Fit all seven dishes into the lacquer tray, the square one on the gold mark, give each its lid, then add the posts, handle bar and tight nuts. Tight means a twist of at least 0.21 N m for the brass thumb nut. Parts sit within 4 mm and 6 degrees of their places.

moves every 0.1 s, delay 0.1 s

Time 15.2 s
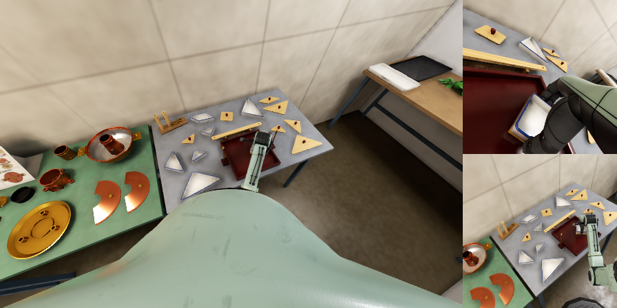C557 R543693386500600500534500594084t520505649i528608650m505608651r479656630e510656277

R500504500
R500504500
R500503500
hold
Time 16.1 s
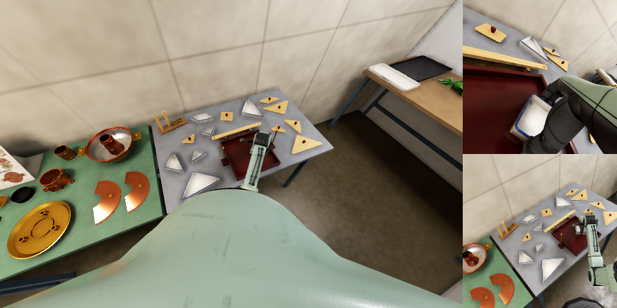C557 R543695386500600500535500594084t519505649i528608650m505608650r479656630e510656277

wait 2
Rt501513500i500493500m500494500r500503498
Rt500504500i500498500m500498500r500501499
Rt500499500i500501500m500501500r500499500
hold
Rt500499500i500501500m500501500r500499501
hold
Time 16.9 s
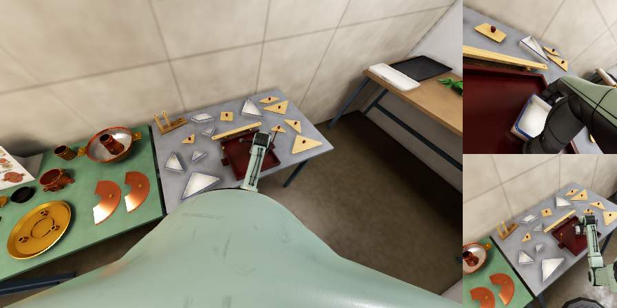C557 R542695386500600500535500594088t519503649i528610650m505610650r479656630e509656277

Rt500497500i500503500m500503500r501497503
R500500500t500494500i500506500m500507500r502489507
Rt501492500i500509500m500509500r503481511
Rt501494500m500508499r503480510
Ri499503500m500503499r502485507
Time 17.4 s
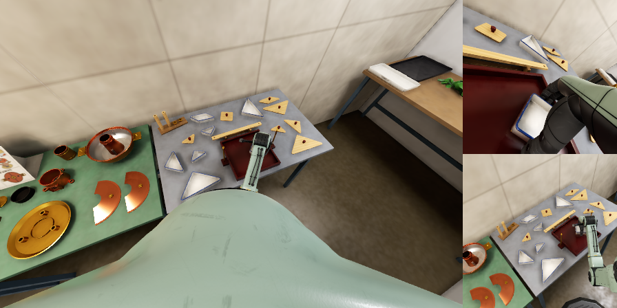C557 R542695386500600500535500594104t519495649i528618650m505618650r482641639e509656277

Ri499499500r502490504
Rt500501500i500498500m500498500r502488504
Rr502486504
Rr502485505
Rr502485504
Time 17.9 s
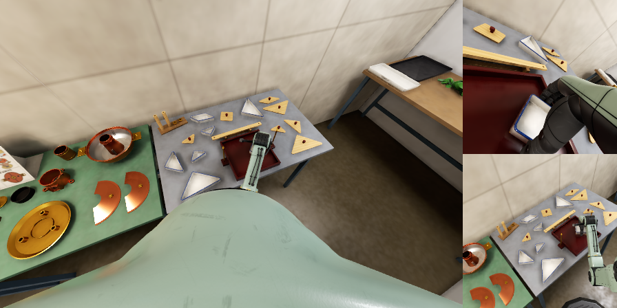C557 R543695386501600501535499594105t519494649i527618650m505619650r483634643e509656277

R498502498r502485504
R497499498r503485504
R497495498
R496487499r503487503
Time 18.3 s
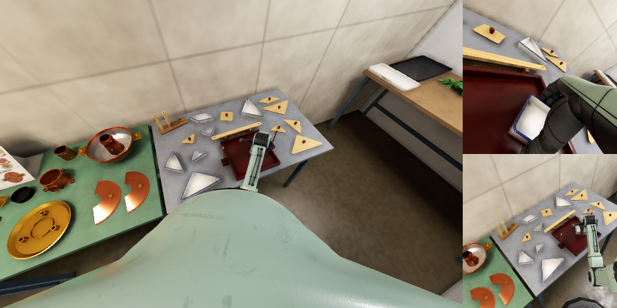C557 R543694387501600501535498594104t520495649i528618650m505618650r483628645e509656277

R496479499
R497474500r499504499
R498472500r498509498
R500475499r498509498
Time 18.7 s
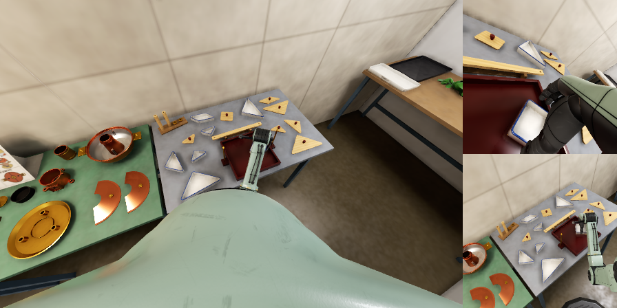C557 R542686386500600500535500594104t519495649i528618650m505618650r485617648e510656279

R501479499r499505499
R500485499
R499490500
hold
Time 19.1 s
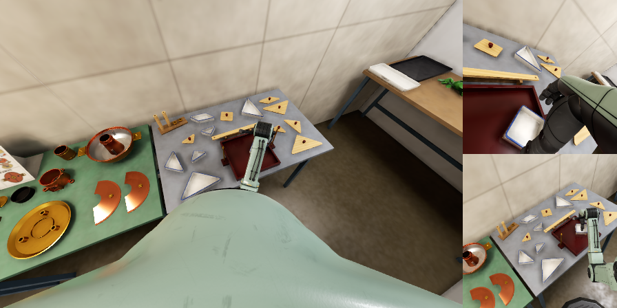C557 R541676386500600500535500594104t519495649i528618650m505618650r484626646e511655282

R500499500
hold
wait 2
Rt500498500i501502500m500501500r500492501
Rt500495499i502504500m501503500r500459495
